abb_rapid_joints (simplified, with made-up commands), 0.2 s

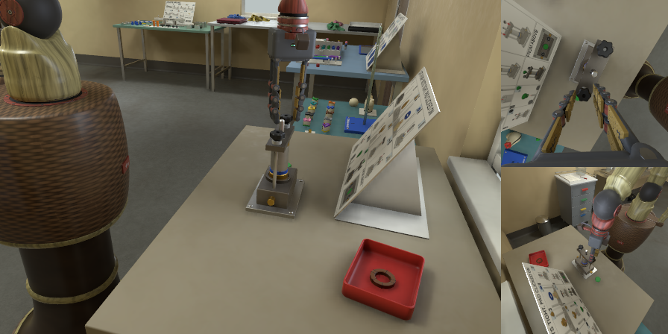R joints 9 15 31 87 0 47 -109, 606 -89 994, 0 0 -100, -99 -17 0, 38. Torso joints 256. Base. Camera 495 -913 1263, 4 89 -44, 100 -3 3
MoveAbsJ [9.0,15.1,31.1,87.0,0.2,46.6,-108.7], v10, fine, tool0;
g_MoveTo 38.0;
Set_torso [255.9];
Set_base [0.0,0.0,0.0];

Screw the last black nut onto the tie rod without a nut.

MoveAbsJ [8.9,15.2,31.1,87.0,0.1,46.6,-130.6], v10, fine, tool0;
g_MoveTo 19.0;
Set_base [0.1,-0.1,0.0];
